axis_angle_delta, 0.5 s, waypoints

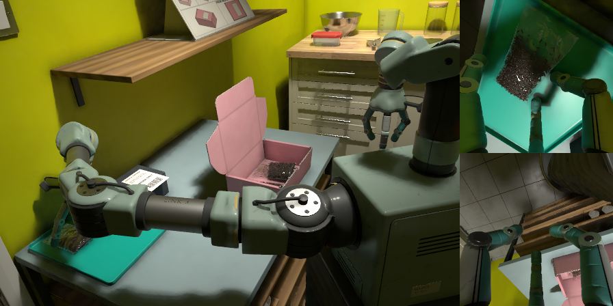R 384 -139 943, 0 1 -100, 1 100 1, 47, tips 0 -32 146, 27 16 146, -27 16 146. L 374 687 823, -20 16 -97, 92 37 -13, 83, tips 0 32 146, 73 -42 146, -28 -16 146. Base. Camera -424 385 1413, 87 -11 -48, -17 -98 -8

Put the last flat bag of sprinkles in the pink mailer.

right position: 0.0 0.0 0.0; gripper: 4.7; thumb: 0.0 -0.1 0.0; index: 0.0 0.0 0.0; middle: 0.0 0.0 0.0
left position: -2.0 0.8 0.0; rotation: -0.11 0.99 0.05 0.2; gripper: 8.2; thumb: 0.0 -0.1 0.2; index: 0.0 0.0 0.0; middle: 0.0 0.0 0.1
base: 0.0 0.0 0.0
